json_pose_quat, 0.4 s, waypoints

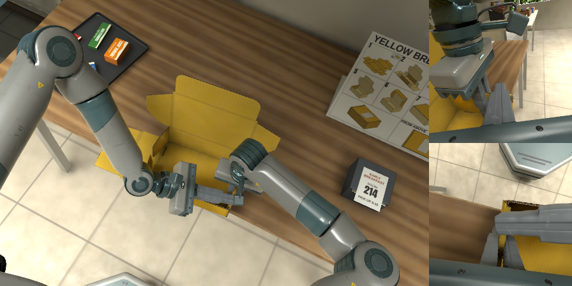R 558 -149 803, 0 0 -100, -11 99 0, 9. L 512 -151 880, 35 -85 -39, -93 -38 0, 0. Base. Camera 165 -174 1861, 43 12 -89, 43 -90 9
{"right": {"position": [0.558, -0.149, 0.803], "rotation": [0.001, 0.053, -0.999, -0.001], "gripper": 0.009}, "left": {"position": [0.512, -0.151, 0.880], "rotation": [0.308, 0.691, -0.466, 0.459], "gripper": 0.000}, "base": [0.000, 0.000, 0.000]}

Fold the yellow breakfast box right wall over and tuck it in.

{"right": {"position": [0.557, -0.150, 0.797], "rotation": [0.002, 0.053, -0.999, -0.001], "gripper": 0.008}, "left": {"position": [0.511, -0.146, 0.885], "rotation": [0.305, 0.696, -0.467, 0.453]}}
